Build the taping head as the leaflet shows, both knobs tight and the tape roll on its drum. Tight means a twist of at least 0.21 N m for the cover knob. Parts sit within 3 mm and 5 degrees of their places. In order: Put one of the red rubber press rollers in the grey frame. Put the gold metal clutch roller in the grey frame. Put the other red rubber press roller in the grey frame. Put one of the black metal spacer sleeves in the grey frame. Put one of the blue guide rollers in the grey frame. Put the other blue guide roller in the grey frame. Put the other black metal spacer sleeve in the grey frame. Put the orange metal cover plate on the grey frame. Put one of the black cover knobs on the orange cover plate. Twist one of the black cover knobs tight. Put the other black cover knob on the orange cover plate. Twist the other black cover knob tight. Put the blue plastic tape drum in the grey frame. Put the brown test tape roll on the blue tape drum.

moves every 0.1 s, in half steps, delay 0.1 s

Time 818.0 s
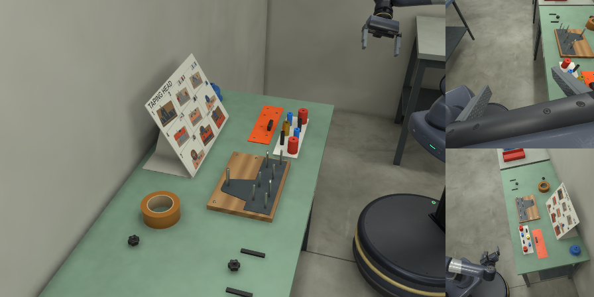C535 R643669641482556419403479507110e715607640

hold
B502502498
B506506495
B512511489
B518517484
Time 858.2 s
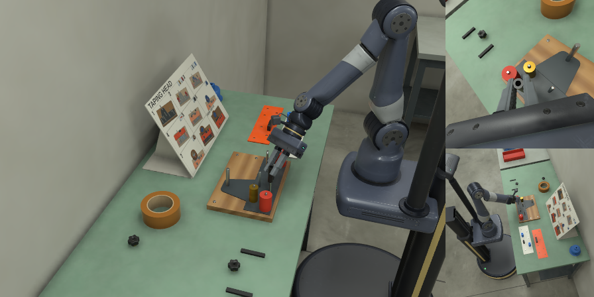C535 R535717527450574455433500574015e617607558

hold
R500510500
R500524500
R502542501
R503566502
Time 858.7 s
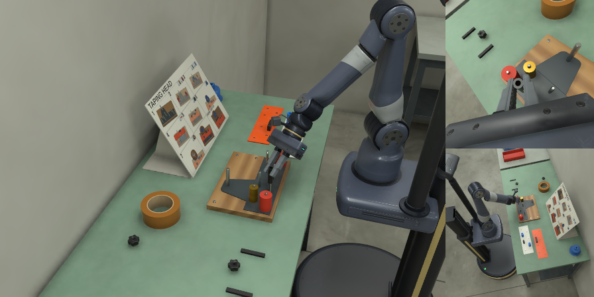C535 R536720527449573454433499574015e613608558

R500570500
R502550501
R502534501
R503520502
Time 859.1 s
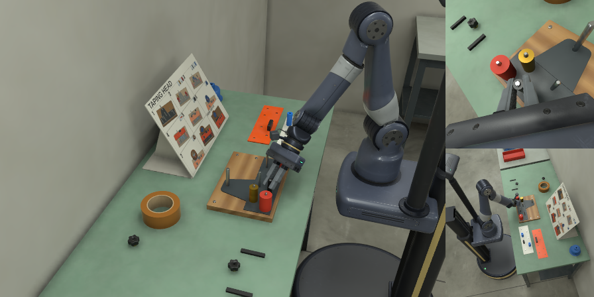C535 R535732527450574455433500574014e599612556

R503508502500500500500
hold
hold
R502498501
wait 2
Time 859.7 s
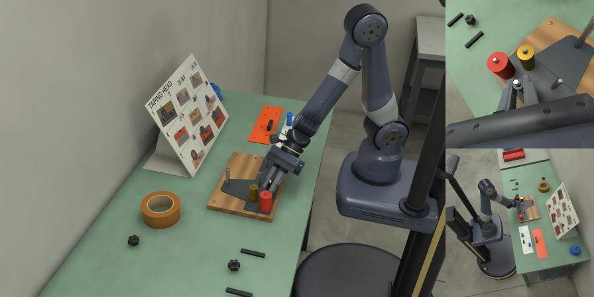C535 R535733527450574455433500574014e598612556

hold
R502498501500500500510
R502498501500500500508
hold
hold
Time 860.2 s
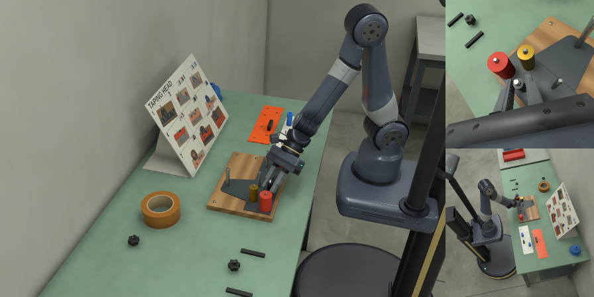C535 R535733527450574455433500574022e598612556

hold
R502486501
R502468504
R504442518499504502500
R505424536500512500516
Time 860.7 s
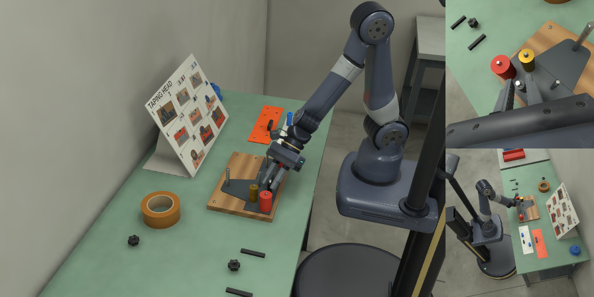C535 R535726528449574455434500575022e606609557

R506438568500522500500
R504470596500532500500
R506494610500538500500
R510500616500540500500
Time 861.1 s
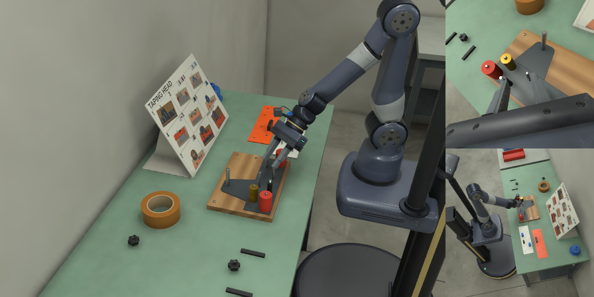C535 R537718547441574467451500587038e621607560

R521502614500540500500
R531500611501538498500
R542502610501540498500
R550502606500538500500
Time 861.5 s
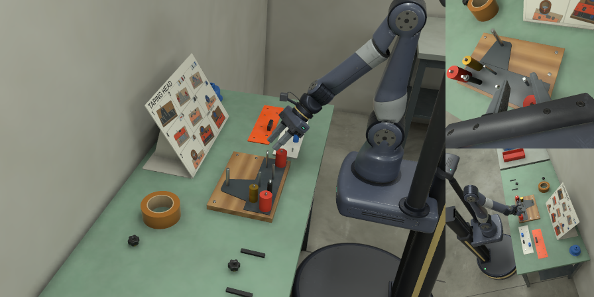C535 R543718570434574485478500598038e628606560

R560502603500538500500
R566502601501538498500
R569502598501536498500
R569504598501536498500
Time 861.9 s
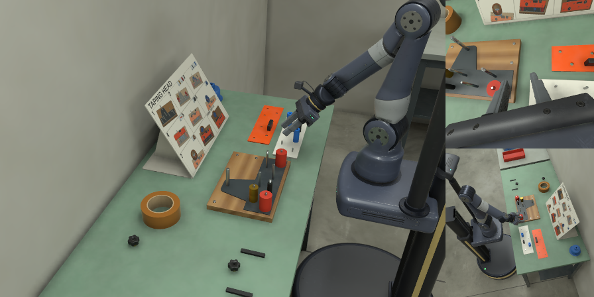C535 R557718592432574503505501600038e633607556

R565518593501534498500
R558536582501530498500
R541544562501522498500
R522542534501514498500
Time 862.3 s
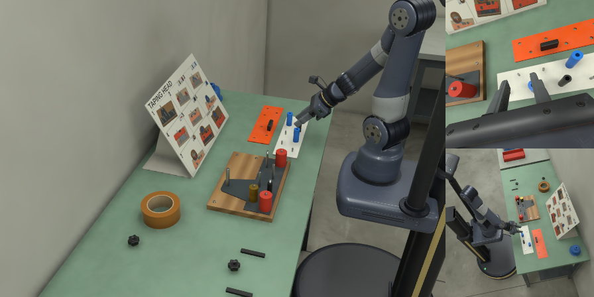C535 R569724609435574517526501597038e627607563

R509526514
R504510505
hold
hold
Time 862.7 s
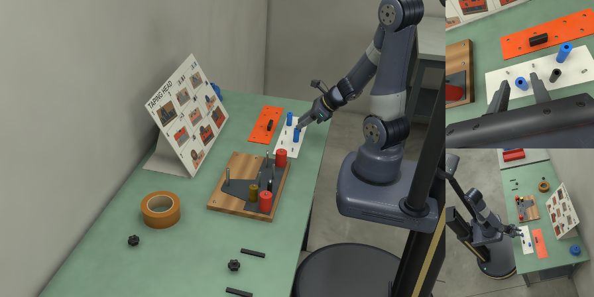C535 R570727610435574519529500596038e624607568

R496510499
R490522500
R489532502
R492536501
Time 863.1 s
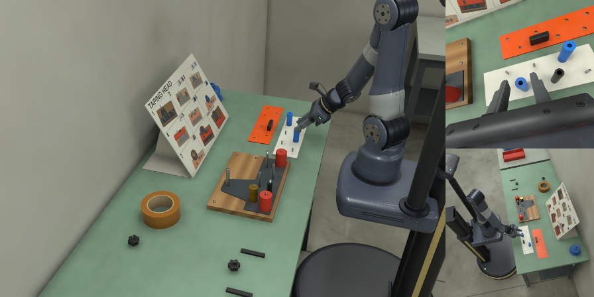C535 R568731611435574519529500596038e620608575

R493534500
R494526501
R499514502
hold
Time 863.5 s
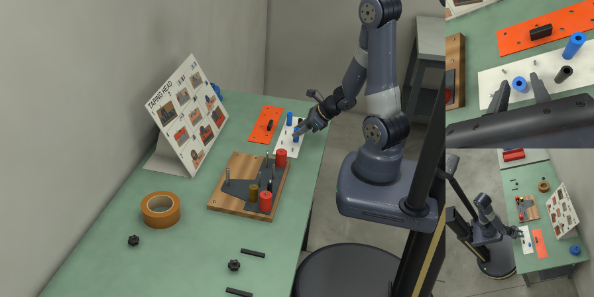C535 R567737611435574519529500596038e614611584

hold
R500498500500500500462
hold
R500500500
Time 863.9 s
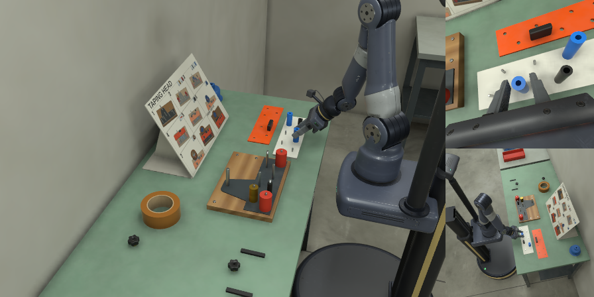C535 R567737611435574519529500596028e614611583

hold
hold
hold
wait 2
R500484500
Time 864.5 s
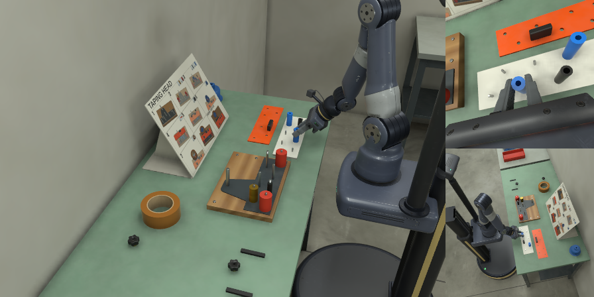C535 R567737611435574519529500596021e614611583

R498464499
R497436498
R495416494500498500500
R484412475500492500500
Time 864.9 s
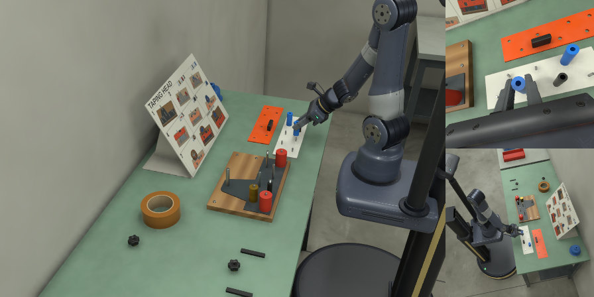C535 R566724610435574519528500596021e626607564

R469422451500484500500
R455448430500474500500
R447476414497468500500
R440492407497466500500
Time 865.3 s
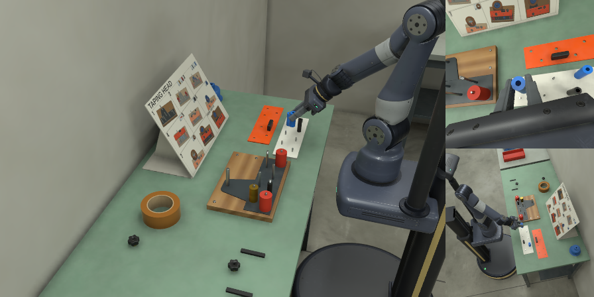C535 R557713596434574508511499599021e637607551

R440498407499466502500
R440500404499464502500
R442500405497464500500
R442502405497466500500
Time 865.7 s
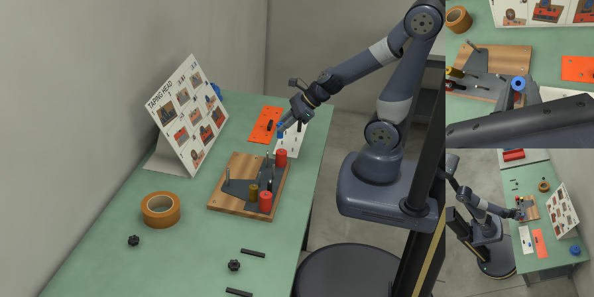C535 R544712576434574491485499599021e635607556

R443502406497466500500
R446500406497466500500
R446500406497466500500
R445502408500466500500
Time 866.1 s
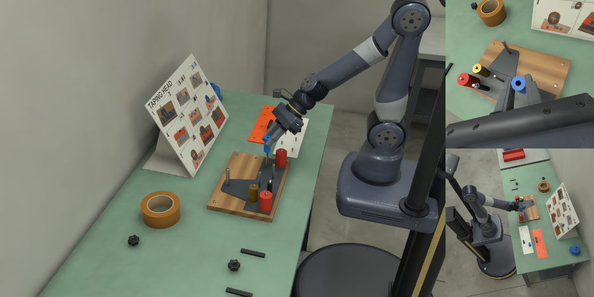C535 R532712555438574474461500592021e625607560

R447502414500468500500
R461500435497476500500
R477500457497484500500
R489500479498490499500
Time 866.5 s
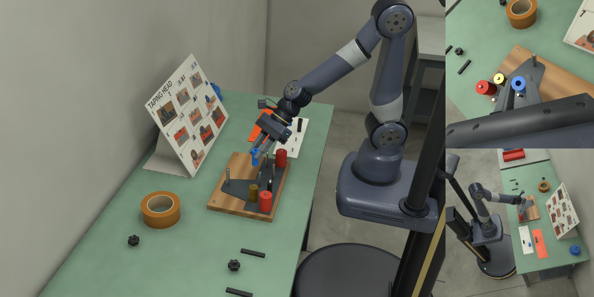C535 R523712541444574463445500583021e615608560

R496502495500496500500
hold
hold
R516506499
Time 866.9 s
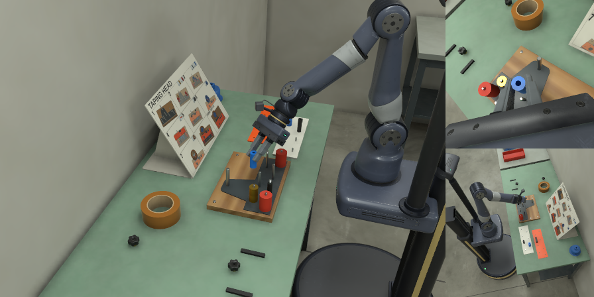C535 R523712540444574462443500582021e613608560

R528512499
R528518499
R520522500
R510522500
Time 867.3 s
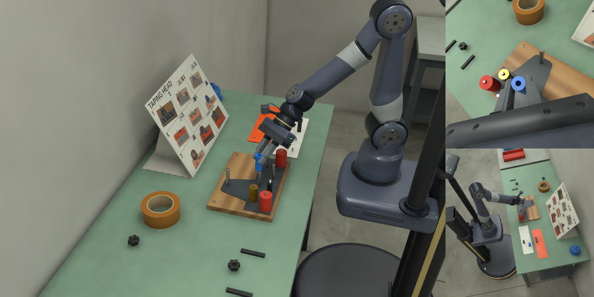C535 R528716539444574462443500582021e614608560

R503522502
R500530503
R502542501
R502552501
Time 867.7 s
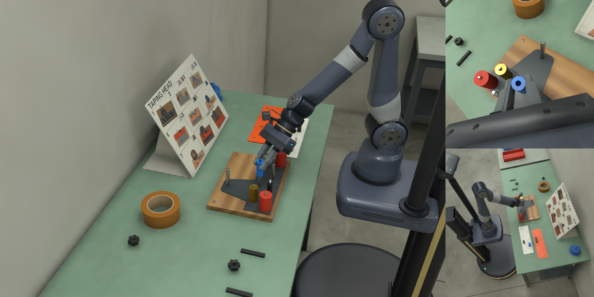C535 R528723539444574462443500582021e607609560

R502558501
R500546503
R500528503
R502512501
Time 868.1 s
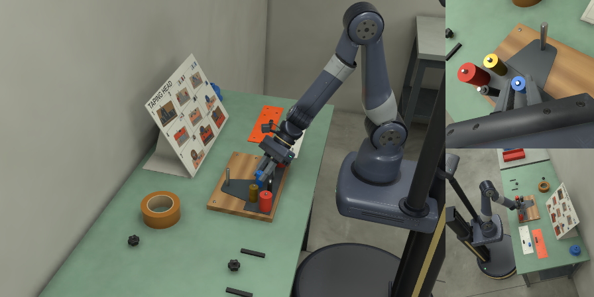C535 R528733539444574462443500582021e596613560

R502504501
hold
hold
R500500500500500500500
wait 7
R502500501500500500510
R502500501500500500507
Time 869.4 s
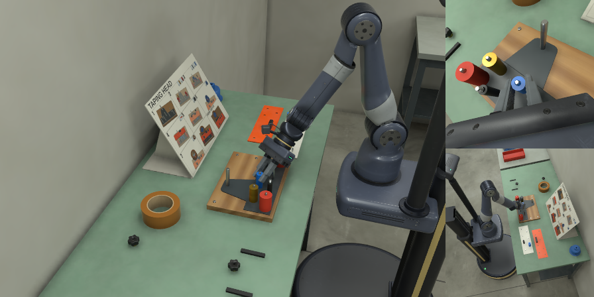C535 R528733539444573462443500582021e596613560

hold
R500498500
R500494500
R502480501
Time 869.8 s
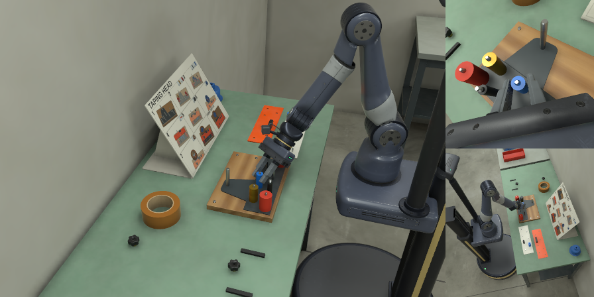C535 R528733539444574462443500582028e596613560

R505460506501502498500
R507436523500506500500
R510428546500512500510
R516448578500522500500
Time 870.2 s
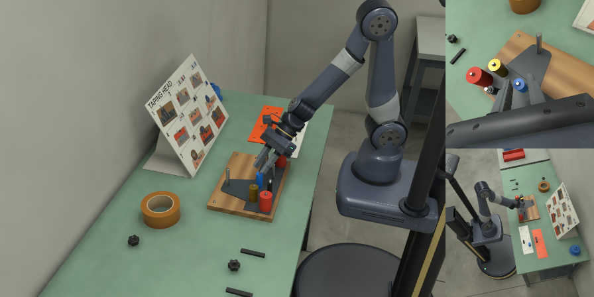C535 R530721544443574465447500585032e611608561

R520474603500530500500
R522494613498534499500
R524500614500536500500
R527502613500536500500
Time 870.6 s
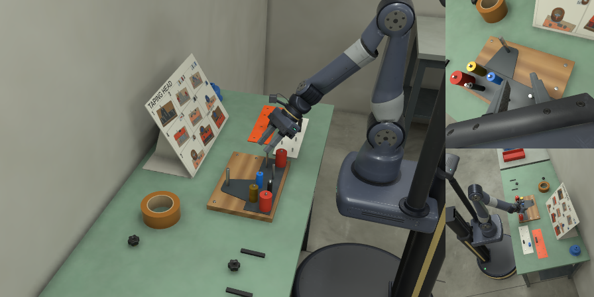C535 R535718570435574481472500596038e620607562

R532502613501534498500
R538500612501534498500
R542500613501536498500
R546502608501536498500
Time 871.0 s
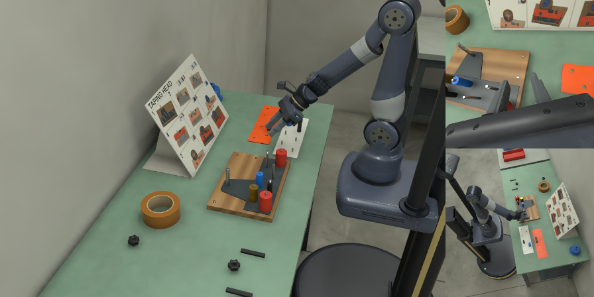C535 R542717591433574496494501600038e623607564

R551502604502534501500
R555502602502534501500
R556504601501534498500
R558510602501534498500
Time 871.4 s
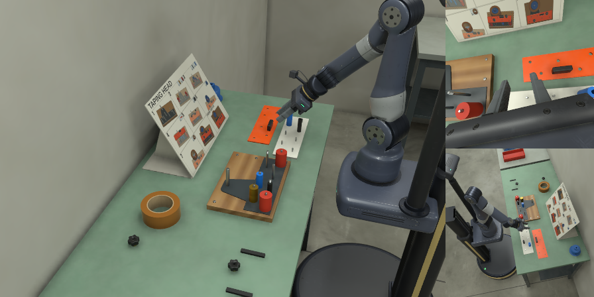C535 R553718613434574513519500598038e624607566

R556516601501534498500
R551530594501532498500
R544540587500528500500
R531538564500520500500
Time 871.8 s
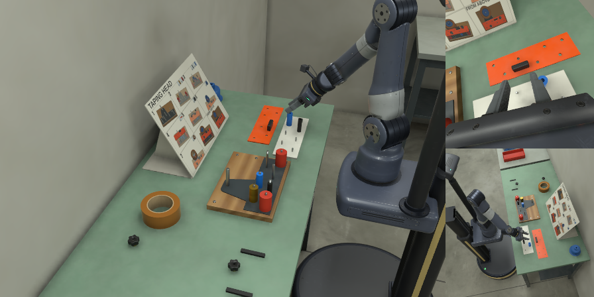C535 R565723634438574527541501591038e620609577

R518528536501514498500
R508516516
hold
hold
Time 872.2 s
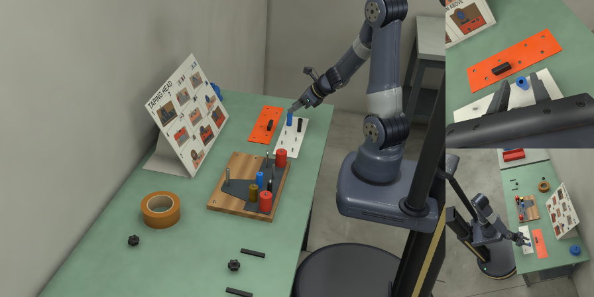C535 R567727639441574531547500588038e619610582

R500502500
R496510502
R493520502
R492530504
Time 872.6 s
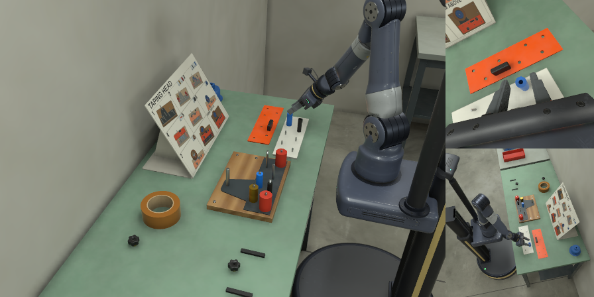C535 R566729639441574531547500588038e617611585

R492538504
R492534504
R496526502
R499514502
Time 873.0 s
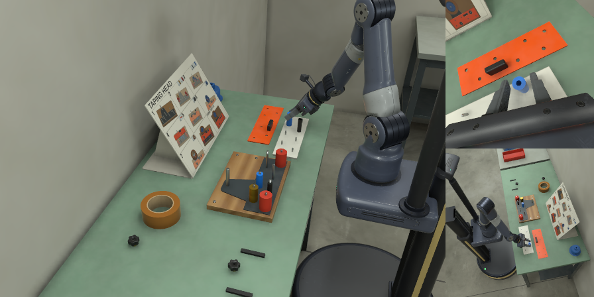C535 R564736640441574531547500588038e613614593

hold
hold
R501498498502500501462
hold
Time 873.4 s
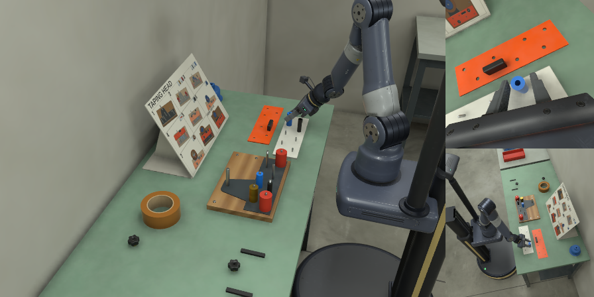C535 R564737640440574532547500589037e612615593

R500500500
hold
hold
hold
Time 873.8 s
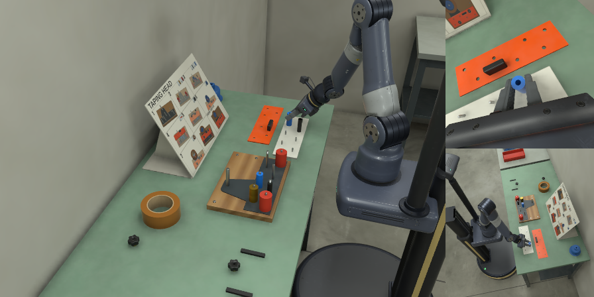C535 R564737640440573532547500588021e612615593

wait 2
R500486500
R500466500
R498436499
R496414492499496502500
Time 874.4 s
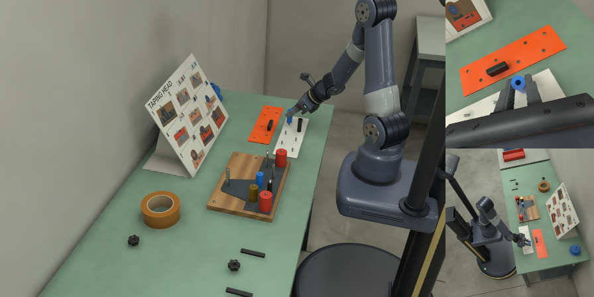C535 R564729640440574532547500589021e616611586

R485410473499490502500
R474422452500484500500
R459448428500474500500
R451474412500468500500
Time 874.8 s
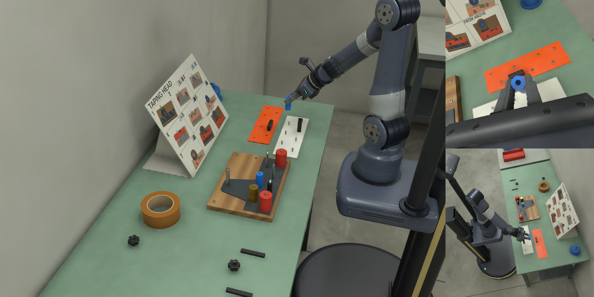C535 R559713630437574525536499593021e624607567

R448490403497466500500
R452498401497466500500
R458500397499464502500
R463500394499464502500
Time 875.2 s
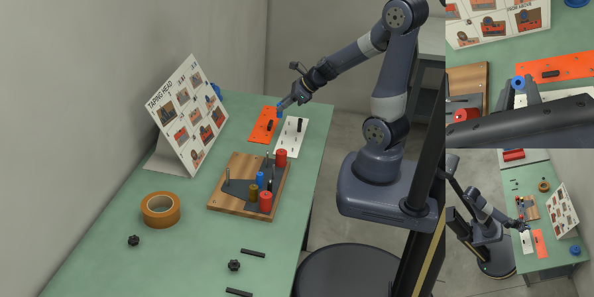C535 R548712606433574505508500600021e626607562

R467500395499466502500
R469500393500464500500
R474500395498466499500
R477500392497466500500
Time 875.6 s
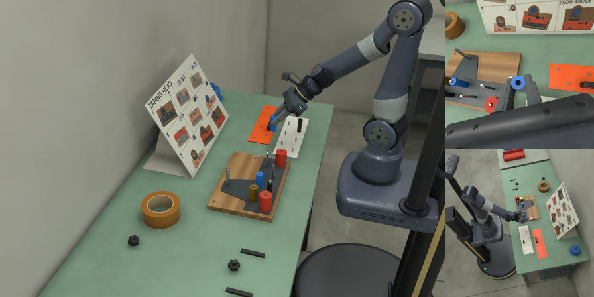C535 R542712586433574490485500599021e628606560

R479500393499466502500
R480500391499464502500
R481500393497466500500
R483500404497470500500
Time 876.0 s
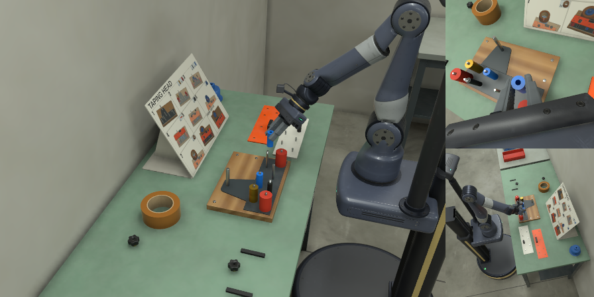C535 R537712562438574474461500592021e628606560

R489500429499478502500
R494500452500484500500
R497500478
hold
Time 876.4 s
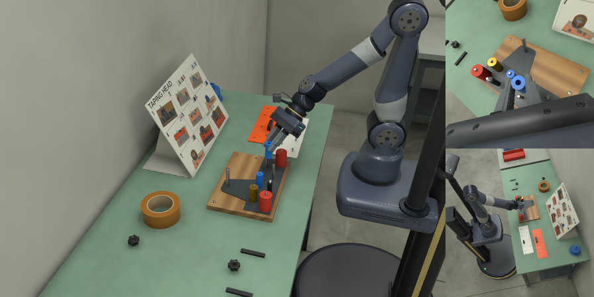C535 R536712551441574467450500587021e626607560

hold
hold
hold
R514506495
R526514492
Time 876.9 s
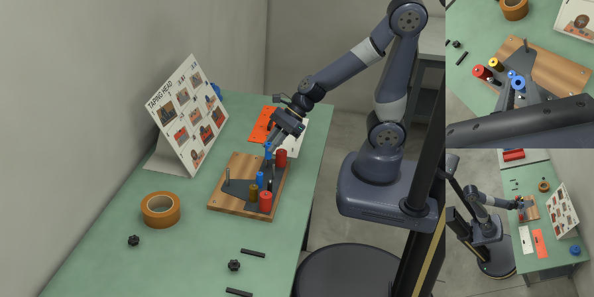C535 R537713551441574466450500587021e626607560

R524518491
R516522495
R508522499
R503522502
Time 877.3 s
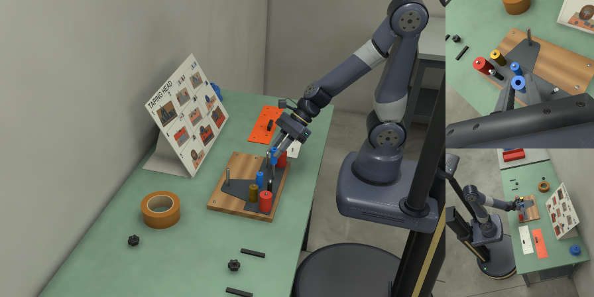C535 R540717549441574466450500587021e625607560

R500530500
R500542500
R500554503
R500560503
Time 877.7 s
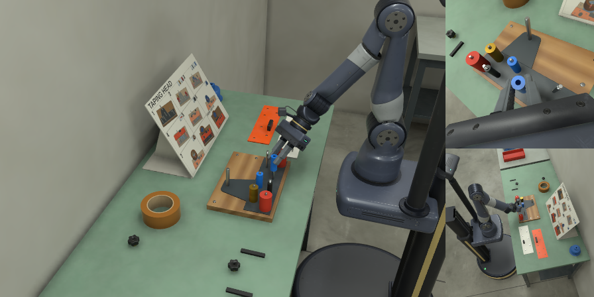C535 R540726549441574466450500587021e613608562

R500546503
R500528503
R500512503
hold
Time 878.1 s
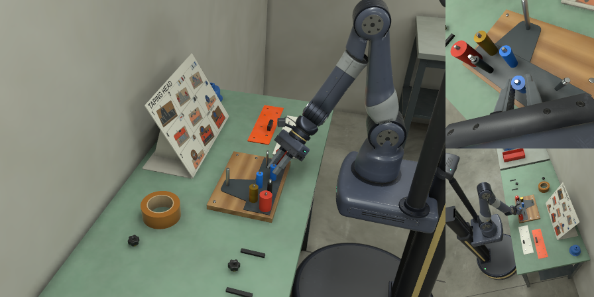C535 R540733549441573466450500587021e603610564

hold
R500500500500500500500
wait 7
R500500500500500500510
R500500500500500500508
hold
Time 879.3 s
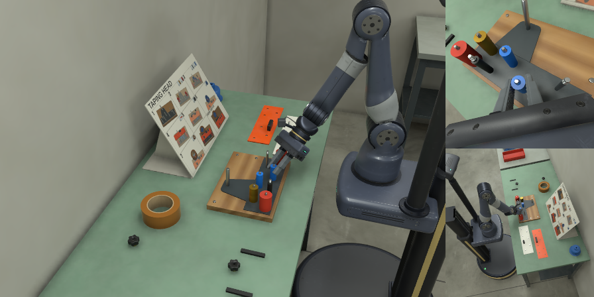C535 R540733549441573466450500587029e603610564

hold
R502498501
R502488501
R503474502
R503452512500502500500
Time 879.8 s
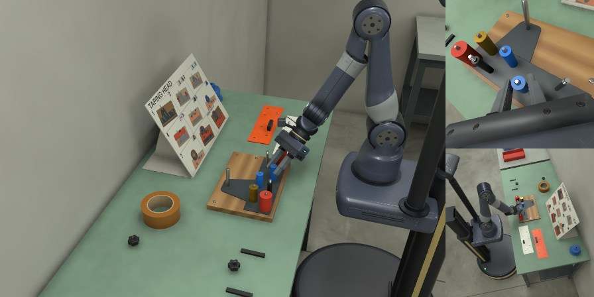C535 R540731549441573466450500587029e607609563

R504428528498508499500
R503434555500518500500
R500460588500528500504
R499484607500532497500
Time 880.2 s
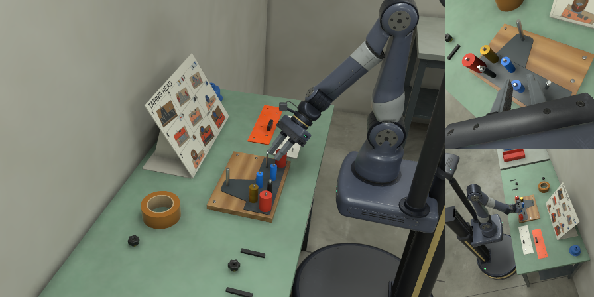C535 R541719558438573472459500591029e624607561

R501496611501534498500
R507500609500536500500
R520502609500538500500
R534502604501538498500
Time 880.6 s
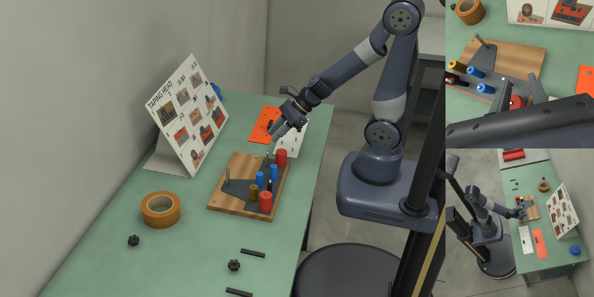C535 R542717582433574488483501599033e624607562

R549502598501538498500
R563502589501536498500
R574502581501536498500
R579506578501536498500
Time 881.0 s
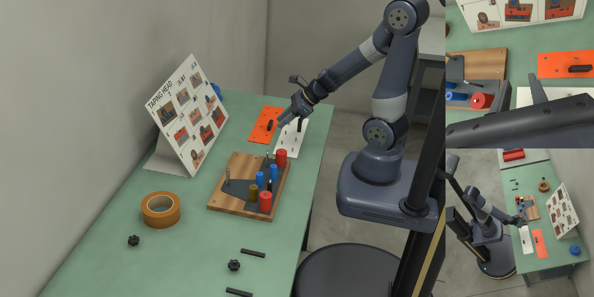C535 R554717602433574506510501599033e628606560

R579514578501534498500
R572524577501534498500
R563536579501534498500
R547540564500526497500
